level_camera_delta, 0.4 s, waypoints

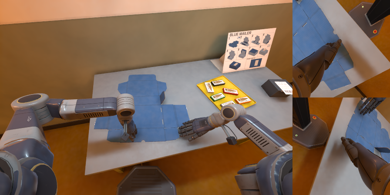R 293 636 225, 26 97 -1, -96 26 6, 28, tips 55 104 74, 27 144 97, 4 151 106, -18 145 98, -40 121 88. L -144 581 214, -71 70 -8, -69 -72 -9, 26, tips 56 -104 74, 27 -140 101, 4 -151 103, -17 -145 97, -39 -121 88. Base. Head 0 53. Camera 655, 0 79 61, 100 0 0

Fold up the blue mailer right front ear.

R484499501499500508506t500500500i500500500m498512479l500499500 L499506501498500504506t500500500i500497496m499489487r500500500l499498497 B500500501
